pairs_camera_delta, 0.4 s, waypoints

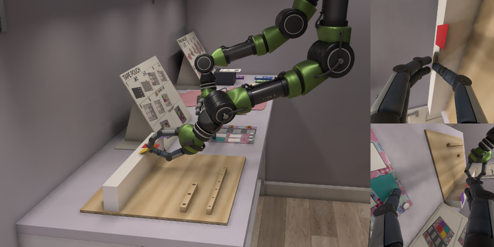R 79 0 1647, -8 80 -59, -35 -58 -74, 126, tips 0 -73 146, 12 74 147, -12 74 147. L -92 69 1367, -93 21 30, 28 93 22, 1, tips 0 8 146, 12 -9 147, -12 -10 147. Base. Camera 562, -3 -96 -29

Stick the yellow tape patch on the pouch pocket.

R: position x=+2 y=-14 z=+4 rotation rx=+0.1 ry=-0.5 rz=+0.1 grip=-1 thumb thumb_x=+0 thumb_y=-3 thumb_z=+0 index index_x=+0 index_y=+0 index_z=-1 middle middle_x=+0 middle_y=-1 middle_z=+0 | L: position x=+89 y=-31 z=+36 rotation rx=-1.5 ry=+1.5 rz=-6.5 grip=+1 thumb thumb_x=+0 thumb_y=+0 thumb_z=+0 index index_x=+0 index_y=-1 index_z=+0 middle middle_x=+0 middle_y=-1 middle_z=+0 | base forward=+0 left=+0 turn_left=+0.0
